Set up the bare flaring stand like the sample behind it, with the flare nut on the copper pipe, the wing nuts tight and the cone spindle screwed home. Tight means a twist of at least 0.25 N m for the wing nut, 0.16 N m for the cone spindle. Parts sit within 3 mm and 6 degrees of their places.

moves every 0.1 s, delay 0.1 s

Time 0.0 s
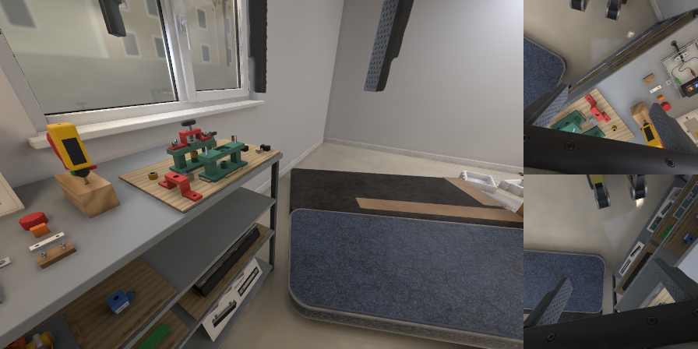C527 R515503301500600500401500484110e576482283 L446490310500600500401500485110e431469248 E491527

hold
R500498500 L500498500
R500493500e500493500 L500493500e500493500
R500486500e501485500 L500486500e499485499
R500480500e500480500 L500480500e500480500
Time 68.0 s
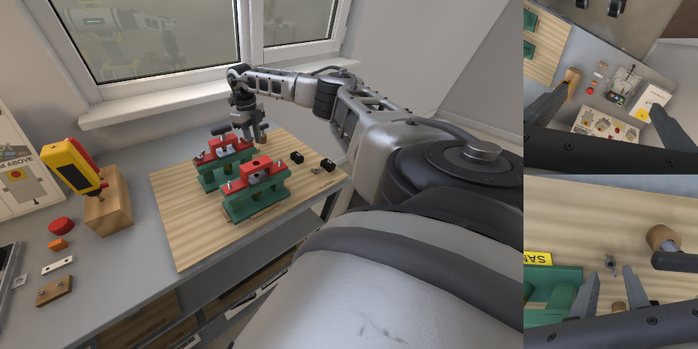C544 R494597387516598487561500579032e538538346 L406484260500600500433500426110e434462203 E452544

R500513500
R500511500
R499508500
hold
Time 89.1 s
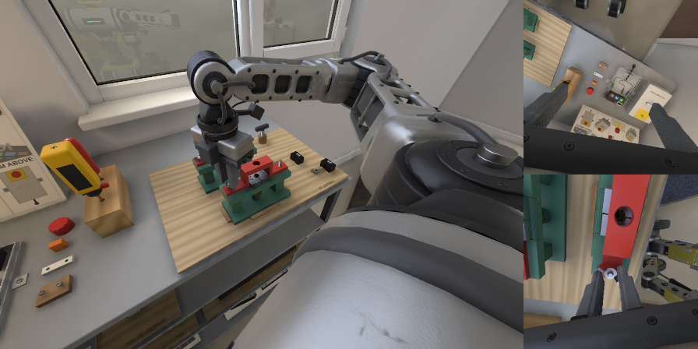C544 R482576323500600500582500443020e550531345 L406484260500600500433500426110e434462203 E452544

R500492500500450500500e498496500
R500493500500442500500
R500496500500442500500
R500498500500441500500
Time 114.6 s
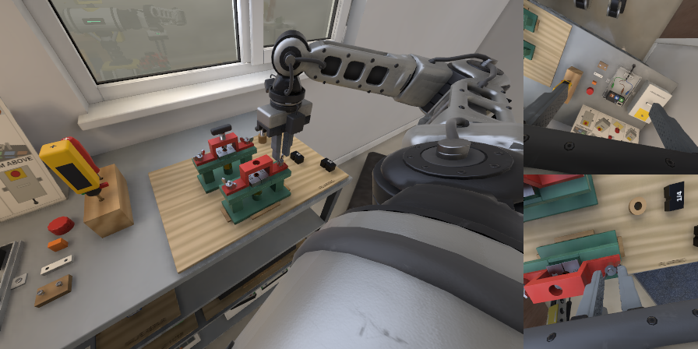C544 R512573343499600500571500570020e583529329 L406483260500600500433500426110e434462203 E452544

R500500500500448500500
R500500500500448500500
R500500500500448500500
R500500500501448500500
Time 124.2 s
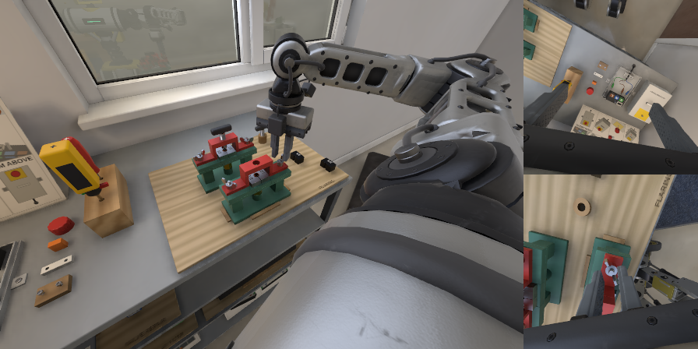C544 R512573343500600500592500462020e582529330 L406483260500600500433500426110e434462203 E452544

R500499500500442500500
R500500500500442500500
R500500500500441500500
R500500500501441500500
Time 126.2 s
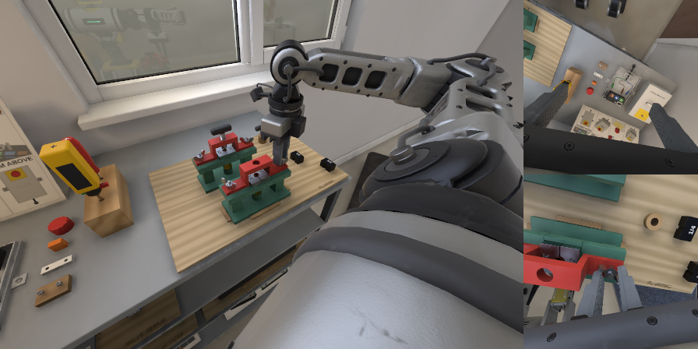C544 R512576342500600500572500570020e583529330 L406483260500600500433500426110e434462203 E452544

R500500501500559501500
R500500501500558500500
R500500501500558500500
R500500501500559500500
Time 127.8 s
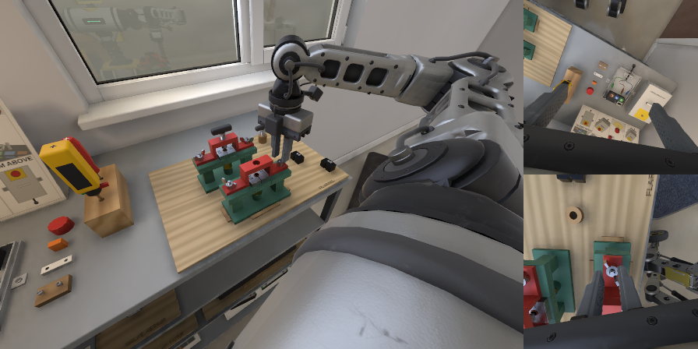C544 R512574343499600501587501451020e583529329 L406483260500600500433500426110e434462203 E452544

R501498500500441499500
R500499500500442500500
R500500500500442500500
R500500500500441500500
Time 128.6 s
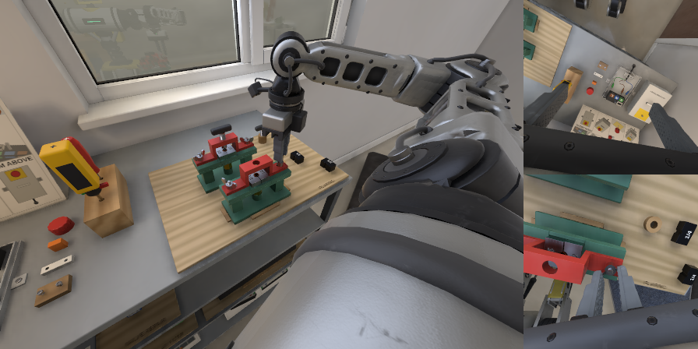C544 R512573343500600500539500592020e582530330 L406483260500600500433500426110e434462203 E452544

R501500500500441500500
R501501500500442500500
R500503500500442500500
R499504500500450500500
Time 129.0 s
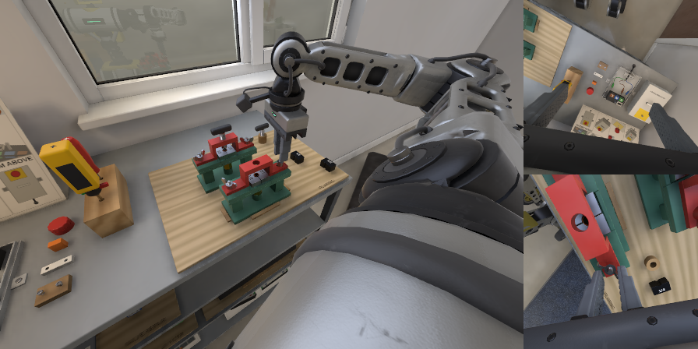C544 R512573343500600500452500588020e582529330 L406483260500600500433500426110e434462203 E452544

R499506500500491500500
R500507500500535501500
R500505500500555501500
R500502499500558500500
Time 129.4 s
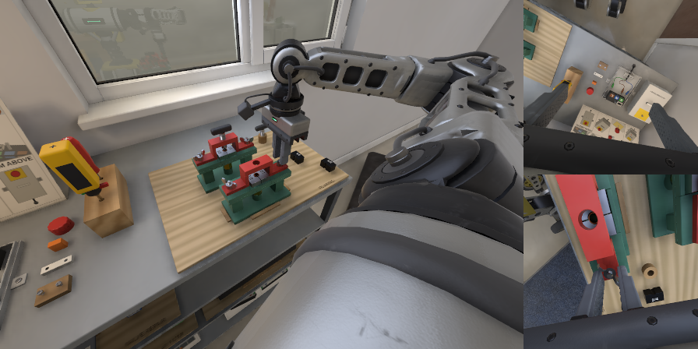C544 R512576343499600500458500591020e583529329 L406483260500600500433500426110e434462203 E452544

R499501500500558500500
R499500500500559500500
R499500500500559501500
R499500500500559501500
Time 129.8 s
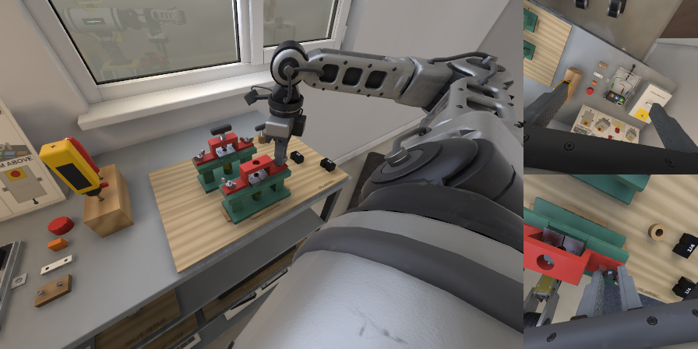C544 R512576342499600500554500584020e583528329 L406483260500600500433500426110e434462203 E452544

R500500500500559500500
R500499500500558500500
R500499500500558500500
R500500500499559500500
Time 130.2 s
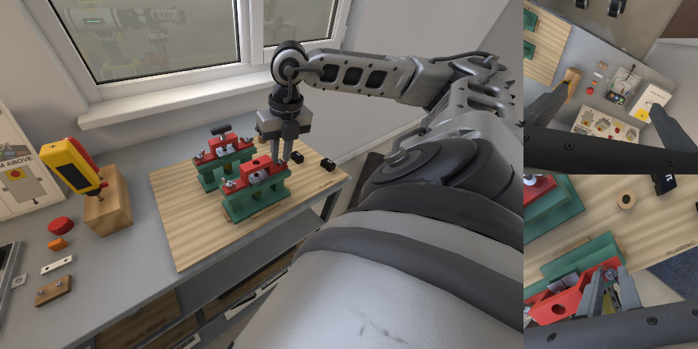C544 R512576342500600501599500510020e583528329 L406483260500600500433500426110e434462203 E452544

R500500500499559500500
R500500500500558500500
R500500500500558500500
R500499500500551500500
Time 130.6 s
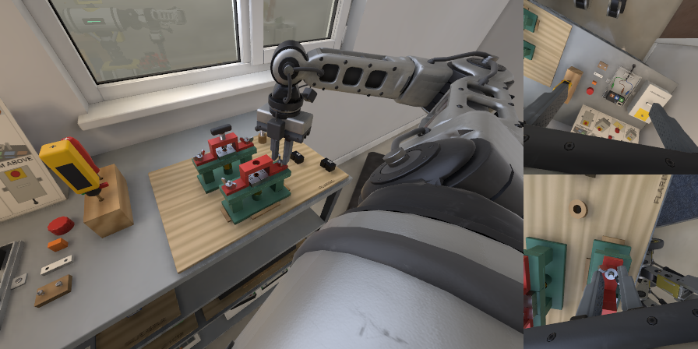C544 R512576342500600500570500429020e583528329 L406483260500600500433500426110e434462203 E452544

R499496500500510500500
R499492500500465500500
R500493501500445500500
R501496501500441500500
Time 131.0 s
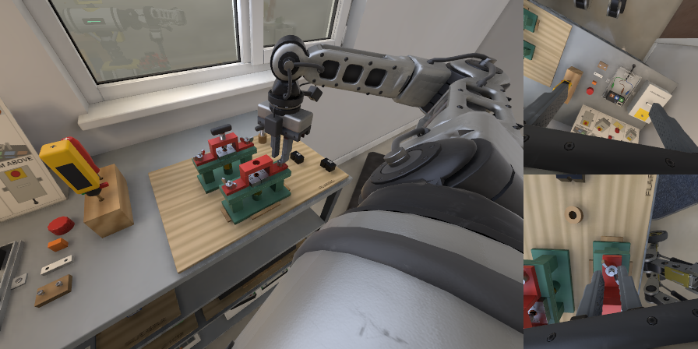C544 R512574343500600500582500442020e582529330 L406483260500600500433500426110e434462203 E452544

R500498500500441500500
R500499500501442500500
R500500500501442500500
R500500500500441500500
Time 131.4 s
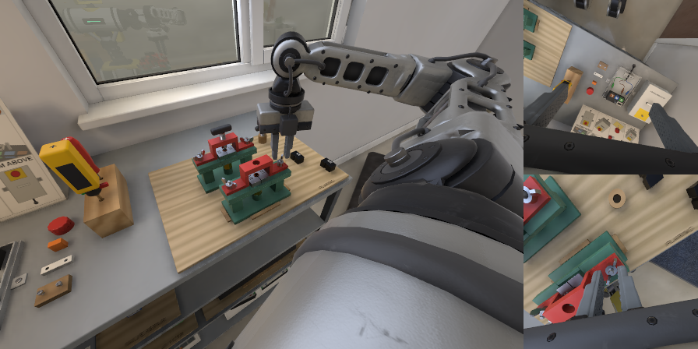C544 R512573343500600501596500527020e583529330 L406483260500600500433500426110e434462203 E452544

R500500500500441500500
R500500500500442500500
R500500500500442500500
R500500500500442500500
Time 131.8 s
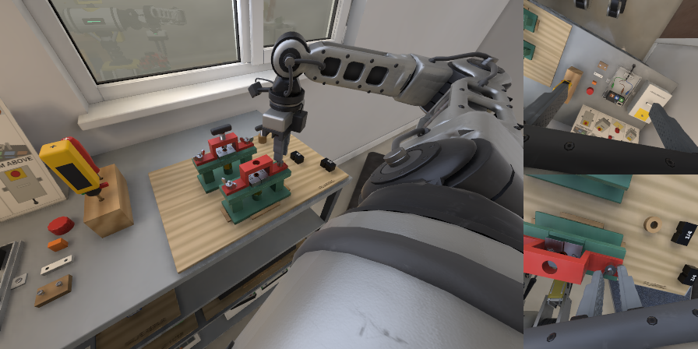C544 R512573343500600500539500592020e583529330 L406483260500600500433500426110e434462203 E452544

R500500500501441500500
R499500499501441500500
R500503500500442500500
R500505500500450500500
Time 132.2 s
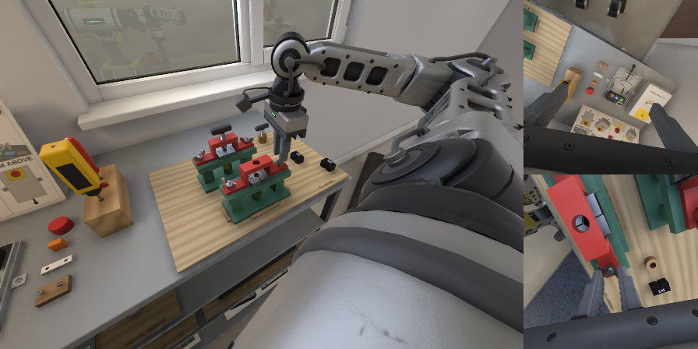C544 R512573343499600501452499588020e582529330 L406483260500600500433500426110e434462203 E452544

R501507500500491500500
R501507500500535500500
R500504500500555500500
R500501500500558500500
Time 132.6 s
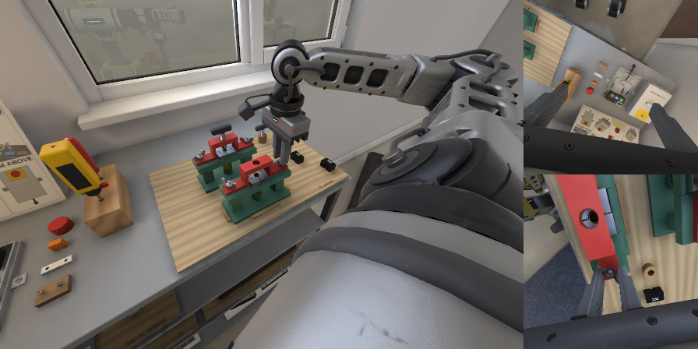C544 R512576343500600501469499595020e583528329 L406483260500600500433500426110e434462203 E452544

R499501500499559500500
R499501500499559500500
R499500500500559501500
R500500501501559500500
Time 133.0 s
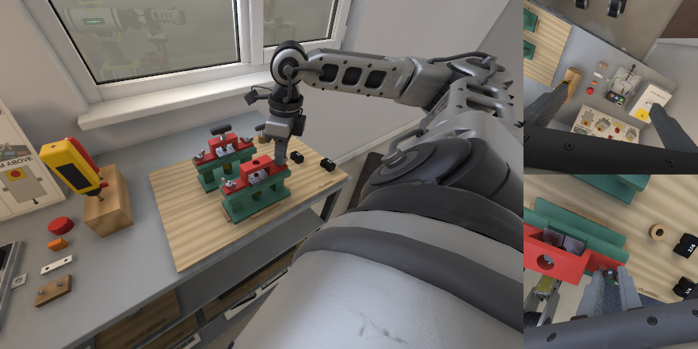C544 R512576342499600500555500584020e583528329 L406483260500600500433500426110e434462203 E452544

R500500501500558500500
R500500501500558500500
R500500501500559500500
R500500501500559500500
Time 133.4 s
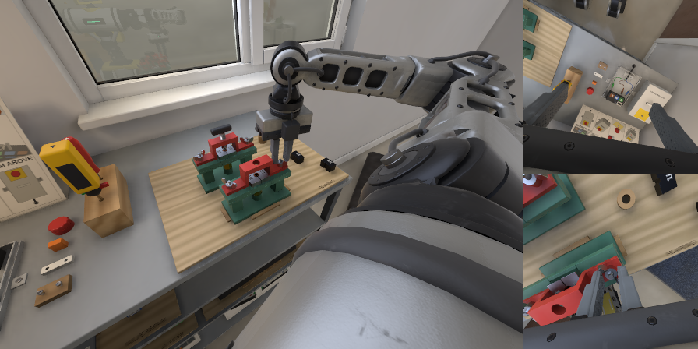C544 R512576342500600500599500510020e583528329 L406483260500600500433500426110e434462203 E452544

R500500500500559500500
R500500500500559500500
R500500500500558500500
R500500500500554500500
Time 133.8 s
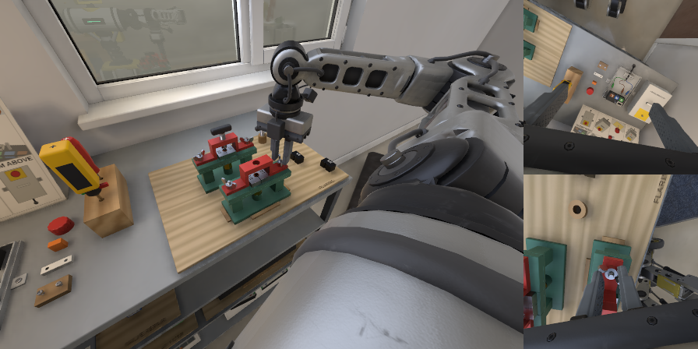C544 R512576342500600500577500437020e583528329 L406483260500600500433500426110e434462203 E452544

R500500500500534500500
hold
hold
R499500500500500500500
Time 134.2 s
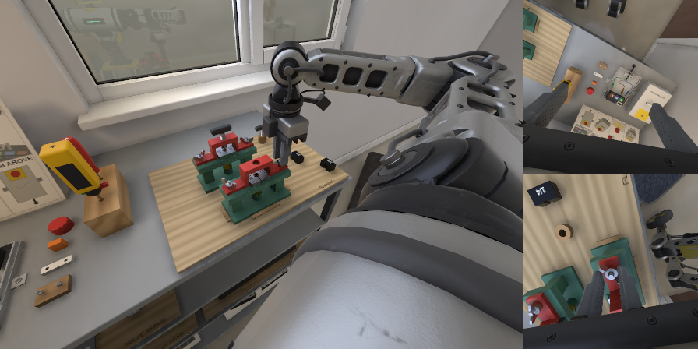C544 R512576343500600500546500411020e583528329 L406483260500600500433500426110e434462203 E452544

hold
hold
R499496501500475501500
R499493501500450501500
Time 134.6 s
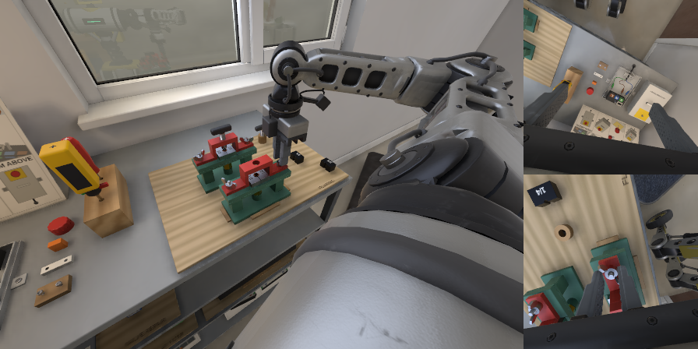C544 R512576342500600500550500414020e583529329 L406483260500600500433500426110e434462203 E452544

R500493500500442500500
R501495500501442500500
R501498500501442500500
R500500500500442499500
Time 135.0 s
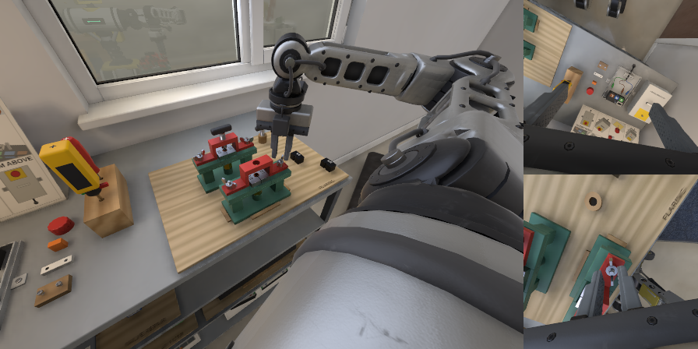C544 R512573343499600501600501494020e583528329 L406483260500600500433500426110e434462203 E452544

R500500500500441499500
R500499500500441500500
R500500499500442500500
R500500500500442500500
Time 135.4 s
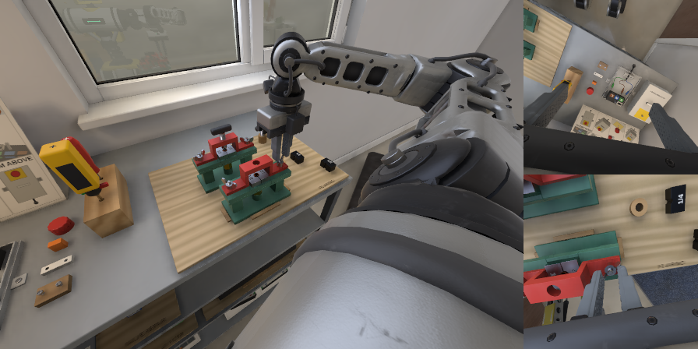C544 R512573343500600500567500574020e582529330 L406483260500600500433500426110e434462203 E452544

R500500500500441500500
R500500500500441500500
R500500500501442500500
R499501500500442500500
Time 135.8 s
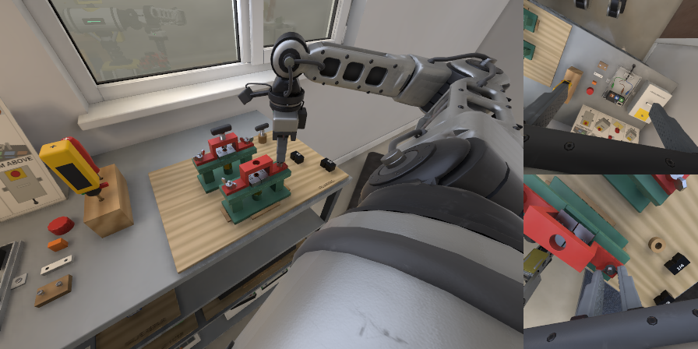C544 R512573343500600501484499599020e583529330 L406483260500600500433500426110e434462203 E452544

R500503500500442500500
R500505500500450500500
R500506500500490500500
R500506500500533500500
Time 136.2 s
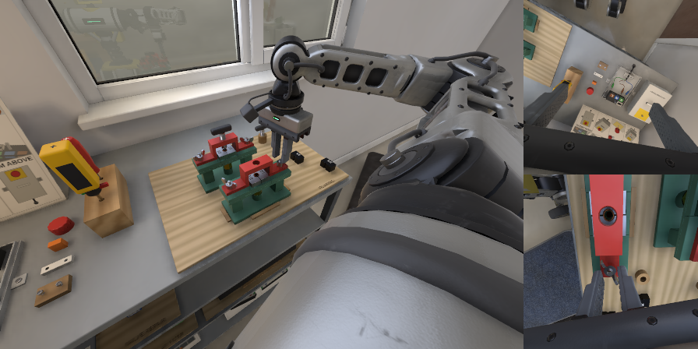C544 R512575343500600500429499570020e583529329 L406483260500600500433500426110e434462203 E452544

R500504500500553500500
R500501500500557501500
R499501500500557501500
R499501500500557500500
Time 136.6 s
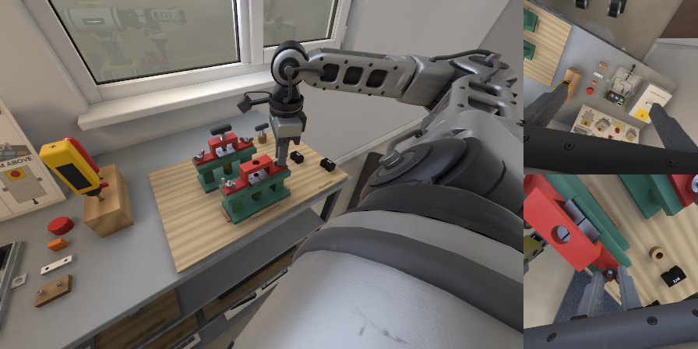C544 R512576343499600501499499600020e583528329 L406483260500600500433500426110e434462203 E452544

R499500501500557500500
R499500501500557501500
R500500501500557501500
R500500501500557500500
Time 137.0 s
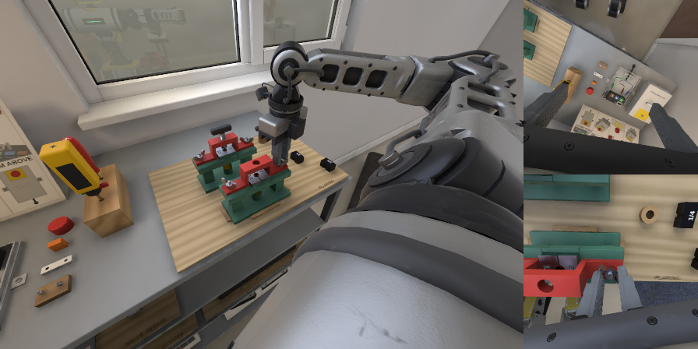C544 R512576343499600500582500557020e583527329 L406483260500600500433500426110e434462203 E452544

R500500501500557500500
R500500501500554500500
R500500500500543500500
R500500500500531500500
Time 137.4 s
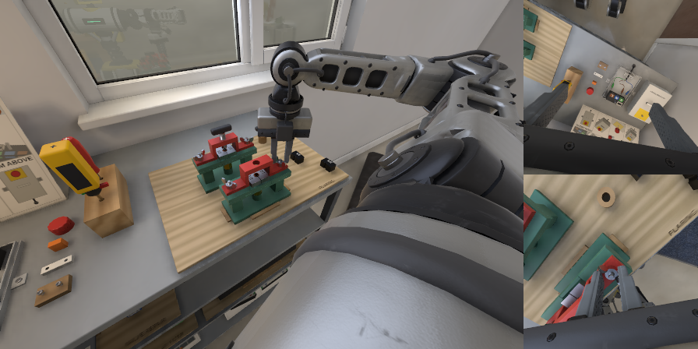C544 R512577343500600500599500483021e583528329 L406483260500600500433500426110e434462203 E452544

R500500500500521500500
R500500500500514500500
R500500500500508500500
hold
